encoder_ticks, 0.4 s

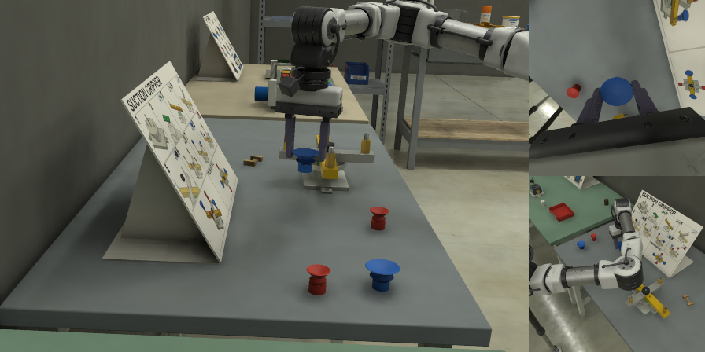R joints 26 98 -87 107 -81 90 -14, 667 227 142, 0 1 -100, 100 9 0, 49. Torso joints 624. Base. Camera 352 1271 452, 34 -89 -31, -93 -36 3
2344,3169,1053,3263,1123,3067,1887,49,624,0,0,2048

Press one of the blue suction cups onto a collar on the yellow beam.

2521,3188,1110,3349,1166,3100,1805,39,624,0,0,2048
